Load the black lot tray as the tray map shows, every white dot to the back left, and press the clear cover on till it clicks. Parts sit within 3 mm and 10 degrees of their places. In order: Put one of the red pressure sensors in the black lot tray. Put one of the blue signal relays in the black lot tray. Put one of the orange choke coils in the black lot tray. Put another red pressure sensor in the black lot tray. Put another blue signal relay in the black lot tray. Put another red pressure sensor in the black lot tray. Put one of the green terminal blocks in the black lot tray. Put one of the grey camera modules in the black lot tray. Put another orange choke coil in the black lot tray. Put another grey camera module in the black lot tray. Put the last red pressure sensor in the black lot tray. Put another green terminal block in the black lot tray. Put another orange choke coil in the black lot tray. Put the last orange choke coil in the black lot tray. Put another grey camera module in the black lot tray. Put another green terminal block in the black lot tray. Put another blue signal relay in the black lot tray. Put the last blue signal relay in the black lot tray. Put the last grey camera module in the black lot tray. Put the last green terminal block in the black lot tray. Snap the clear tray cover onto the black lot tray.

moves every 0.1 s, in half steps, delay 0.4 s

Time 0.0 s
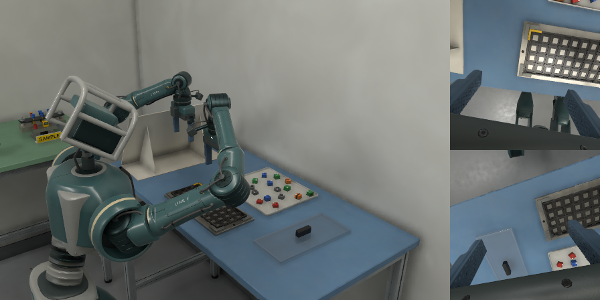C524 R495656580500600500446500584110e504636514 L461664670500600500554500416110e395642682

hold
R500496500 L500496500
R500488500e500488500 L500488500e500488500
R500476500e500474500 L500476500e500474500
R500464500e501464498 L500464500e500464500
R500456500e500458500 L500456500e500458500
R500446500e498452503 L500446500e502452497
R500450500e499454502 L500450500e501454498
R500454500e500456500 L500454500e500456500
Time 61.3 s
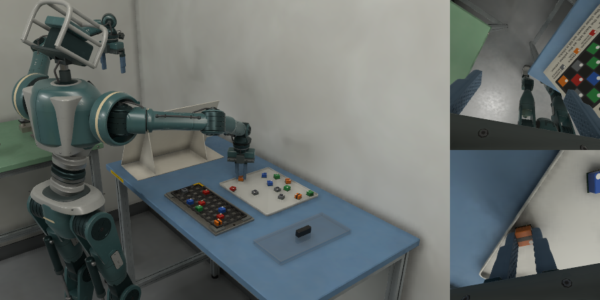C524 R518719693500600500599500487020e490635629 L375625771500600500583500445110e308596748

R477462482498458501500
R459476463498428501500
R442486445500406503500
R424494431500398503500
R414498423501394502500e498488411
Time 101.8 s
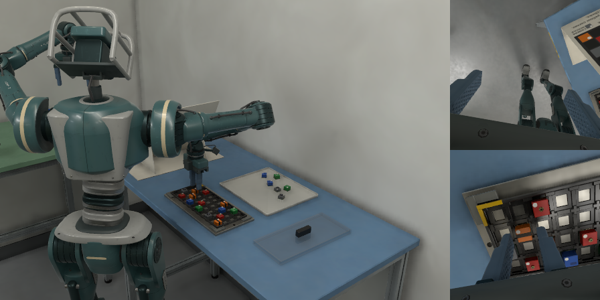C524 R475712661500600500560500420032e532627623 L348625709500600500600500493110e301596657

R630502515
R632502517502502500500
R634502517
R634504515500502498500
R632506515
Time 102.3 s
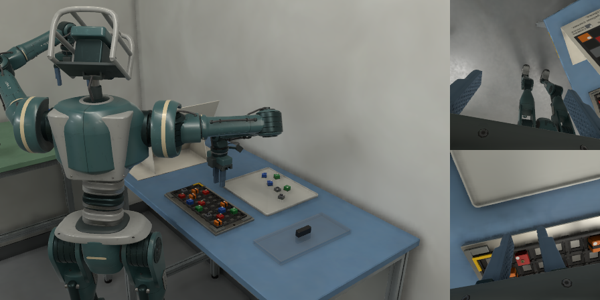C524 R503712664500600500558500419032e537628604 L348625709500600500600500493110e301596657

R628510516500502498500
R614510513e498494522 Le500500500
R594510511500502498500
R565510510
R539514504
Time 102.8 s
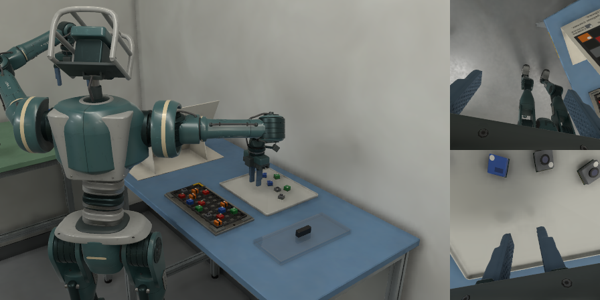C524 R538713668499600500557500418032e537628599 L348625709500600500600500493110e301596657

R518508502
R506502501
hold
hold
hold
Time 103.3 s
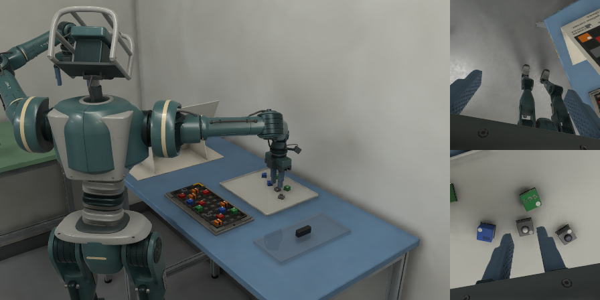C524 R554716670499600500556500417032e537628605 L348625709500600500600500493110e301596657

R500514500
R502526500
R502524500
R500514500500498500484
R500506500
R500502500
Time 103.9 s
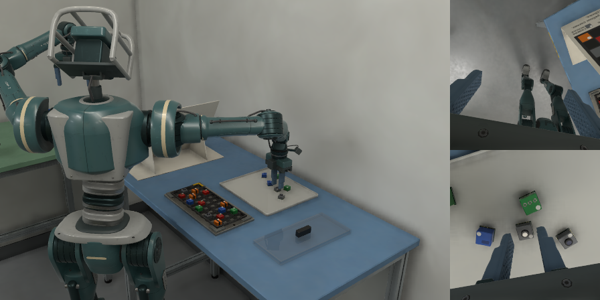C524 R554718670500600500556500417032e537628606 L348625709500600500600500493110e301596657

hold
R500498500
R500480500
R498462500500498500500
R492458499500484500500
R483466496500464500500
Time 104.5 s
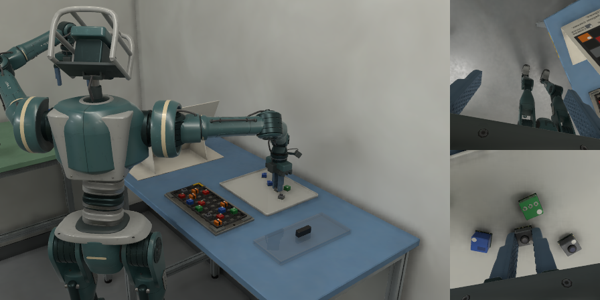C524 R554720670500600500557500418020e536629607 L348625709500600500600500493110e301596657

R469478487500434500500
R452486483500406500500
R433492474500392500500
R421496470500390502500
R412498466498390502500
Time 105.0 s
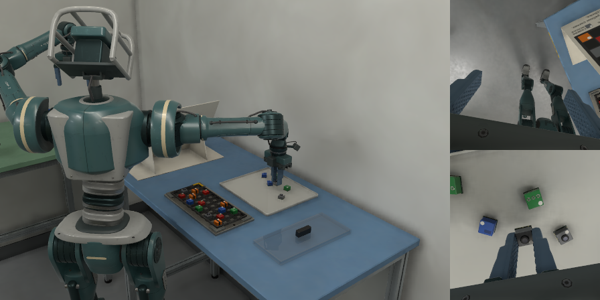C524 R552712669500600500571500430020e537628601 L348625709500600500600500493110e301596657

R410500467498390502500
R410500467500388502500
R410502465500388502500
R410502465500390502500
R410504467500390502500
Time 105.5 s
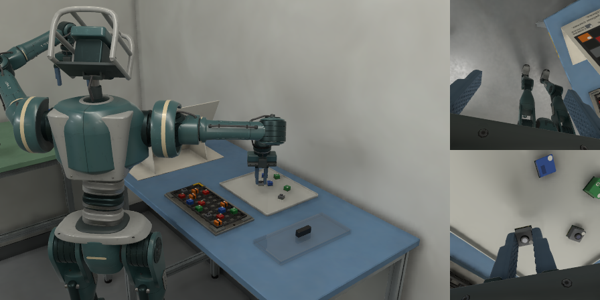C524 R532710662500600500598500522020e538629591 L348625709500600500600500493110e301596657

R410504467500388502500
R415502468500388500500
R429502473500392500500
R444504477500398502500
R460504486500420502500
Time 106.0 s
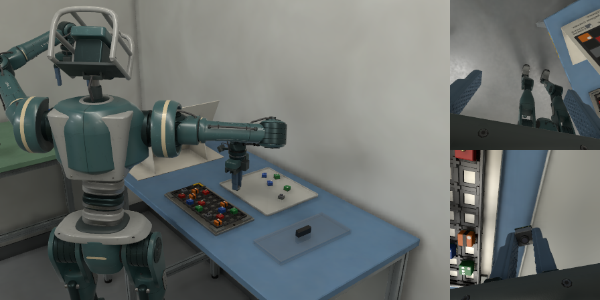C524 R508711653500600500530500595020e538629589 L348625709500600500600500493110e301596657

R477506490500448500500
R489518495500474500500
R496526498
R500518500
hold
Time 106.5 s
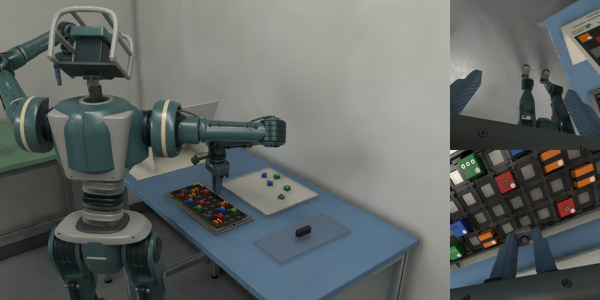C524 R493712647500600500446500584020e538630593 L348625709500600500600500493110e301596657

hold
hold
R500506502
R502510504
R502512502
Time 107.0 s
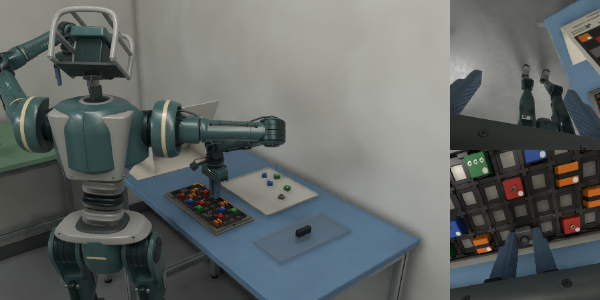C524 R492716647500600500440500580020e538630595 L348625709500600500600500493110e301596657

R500510500
R498508500
R500504500500500500514
R500502500500500500509
hold
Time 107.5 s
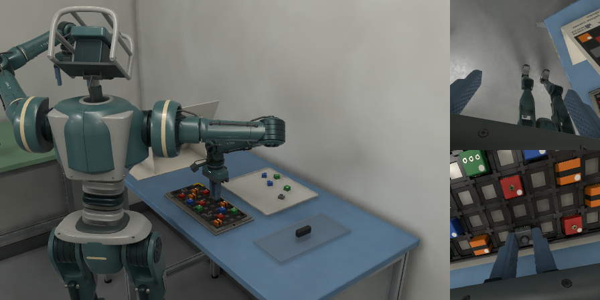C524 R492718647500600500440500580020e538631596 L348625709500600500600500493110e301596657

hold
R500496500
R500480500
R502466502500500500503
R511468509500502500500
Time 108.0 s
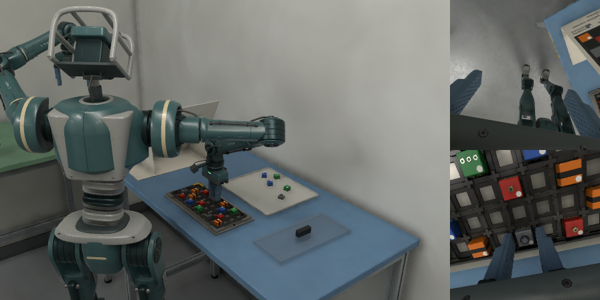C524 R492719647500600500440500580029e537631597 L348625709500600500600500493110e301596657

R522480518500504500500
R542490534500508500500
R561496550500508500500
R583498566500510500500
R596500577500510500500
